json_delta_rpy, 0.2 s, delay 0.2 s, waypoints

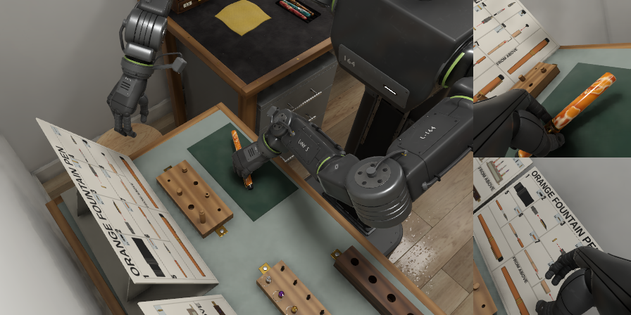R 590 -237 223, 0 0 -100, 94 34 0, 29, tips 12 18 104, 20 60 105, 5 60 105, -8 34 55, -18 33 50. L 390 -117 15, -6 -15 -99, -94 34 1, 0, tips 13 -31 104, 14 -45 105, 6 -37 58, -8 -35 51, -18 -34 46. Base. Camera 791 344 917, -37 -45 -81, -78 63 0

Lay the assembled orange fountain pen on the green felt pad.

{"right": {"position": {"x": 0.1, "y": -0.1, "z": 0.0}, "rotation": {"roll": 0.1, "pitch": 0.1, "yaw": -0.1}, "thumb": {"thumb_x": -0.3, "thumb_y": 0.7, "thumb_z": -0.1}, "index": {"index_x": 0.3, "index_y": -0.1, "index_z": 0.0}, "middle": {"middle_x": 0.0, "middle_y": 0.1, "middle_z": 0.0}, "ring": {"ring_x": 0.0, "ring_y": 0.1, "ring_z": -0.5}, "little": {"little_x": 0.1, "little_y": 0.0, "little_z": 0.0}}, "left": {"position": {"x": -0.2, "y": 0.1, "z": -0.1}, "rotation": {"roll": 0.2, "pitch": -0.3, "yaw": 0.0}, "thumb": {"thumb_x": 0.0, "thumb_y": 2.0, "thumb_z": 0.0}, "index": {"index_x": 0.0, "index_y": -2.0, "index_z": 0.0}, "middle": {"middle_x": 0.0, "middle_y": 0.0, "middle_z": -0.9}, "ring": {"ring_x": -0.2, "ring_y": 0.7, "ring_z": -0.3}, "little": {"little_x": -0.2, "little_y": 0.8, "little_z": 0.0}}, "base": {"forward": 0.4, "left": -0.2, "turn_left": 0.0}}
